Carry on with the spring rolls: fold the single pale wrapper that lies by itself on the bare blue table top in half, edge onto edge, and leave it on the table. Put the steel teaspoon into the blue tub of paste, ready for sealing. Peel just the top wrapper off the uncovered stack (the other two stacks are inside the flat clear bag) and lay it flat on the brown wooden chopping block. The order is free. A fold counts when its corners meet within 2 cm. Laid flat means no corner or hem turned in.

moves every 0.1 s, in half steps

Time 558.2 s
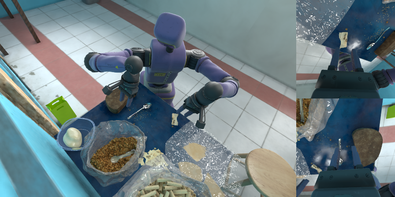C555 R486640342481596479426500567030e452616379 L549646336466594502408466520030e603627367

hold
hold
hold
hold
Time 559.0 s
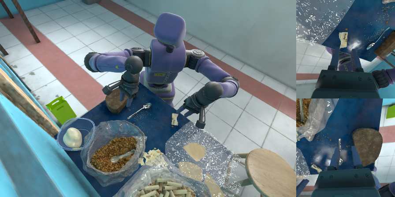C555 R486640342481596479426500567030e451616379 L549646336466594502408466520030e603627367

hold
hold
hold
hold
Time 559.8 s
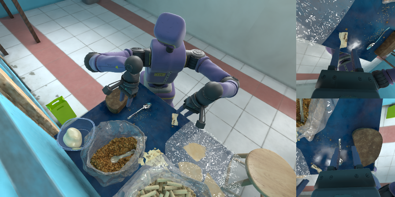C555 R486640342481596479426500567030e452616379 L549646336466594502408466520030e603627367

hold
hold
hold
hold
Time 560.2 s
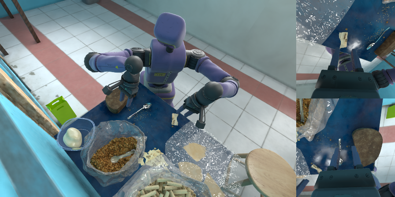C555 R486640342481596479426500567030e451616379 L549646336466594502408466520030e603627367

hold
hold
hold
hold
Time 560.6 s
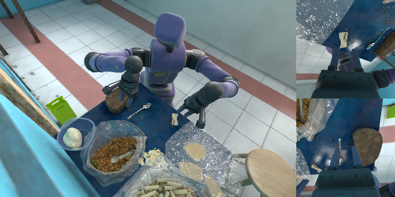C555 R486640342481596479426500567030e451616379 L549646336466594502408466520030e603627367

hold
hold
hold
hold
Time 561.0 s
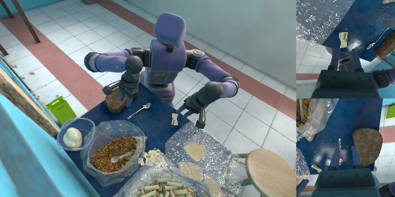C555 R486640342481596479426500567030e452616379 L549646336466594502408466520030e603627367

hold
hold
hold
hold
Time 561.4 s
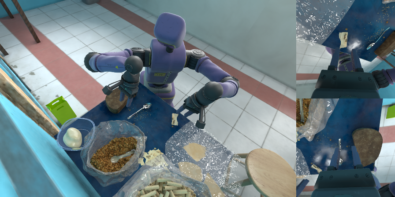C555 R486640342481596479426500567030e451616379 L549646336466594502408466520030e603627367

hold
hold
hold
hold
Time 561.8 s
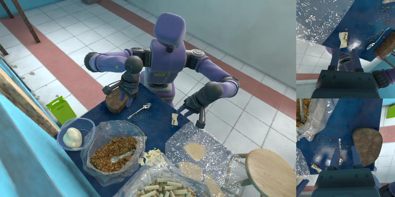C555 R486640342481596479426500567030e452616379 L549646336466594502408466520030e603627367

hold
hold
hold
hold
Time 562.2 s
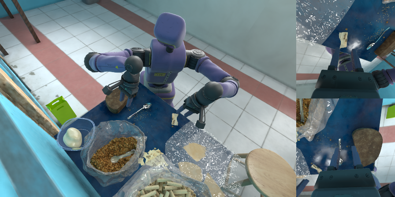C555 R486640342481596479426500567030e451616379 L549646336466594502408466520030e603627367

hold
hold
hold
hold
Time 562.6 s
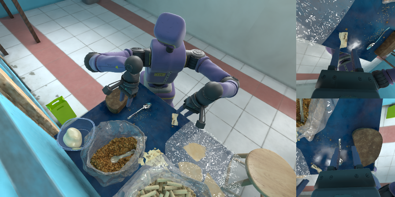C555 R486640342481596479426500567030e451616379 L549646336466594502408466520030e603627367

hold
hold
hold
hold
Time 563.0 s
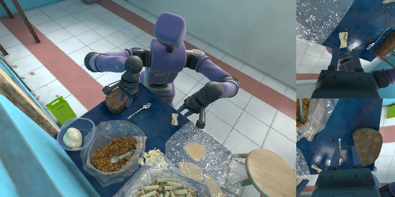C555 R486640342481596479426500567030e451616379 L549646336466594502408466520030e603627367

hold
hold
hold
hold
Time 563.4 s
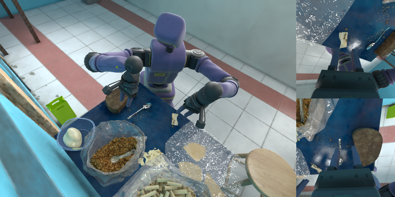C555 R486640342481596479426500567030e452616379 L549646336466594502408466520030e603627367

hold
hold
hold
hold
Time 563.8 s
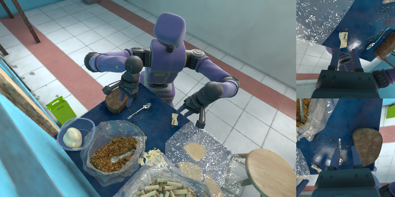C555 R486640342481596479426500567030e451616379 L549646336466594502408466520030e603627367

hold
hold
hold
hold
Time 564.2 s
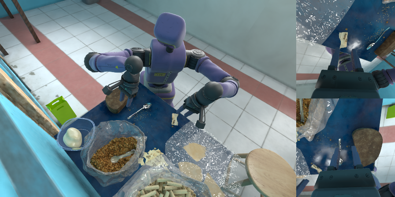C555 R486640342481596479426500567030e451616379 L549646336466594502408466520030e603627367

hold
hold
hold
hold
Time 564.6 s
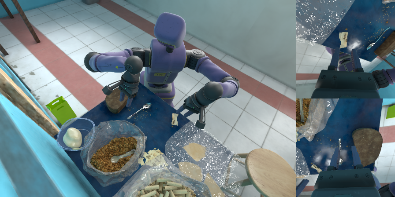C555 R486640342481596479426500567030e451616379 L549646336466594502408466520030e603627367

hold
hold
hold
hold
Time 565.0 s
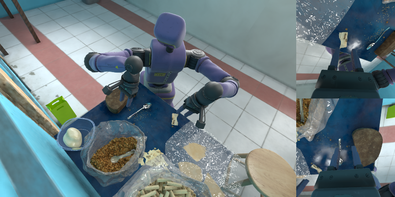C555 R486640342481596479426500567030e451616379 L549646336466594502408466520030e603627367

hold
hold
hold
hold
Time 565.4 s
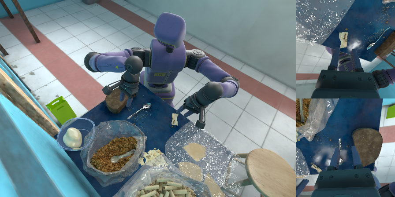C555 R486640342481596479426500567030e451616379 L549646336466594502408466520030e603627367

hold
hold
hold
hold
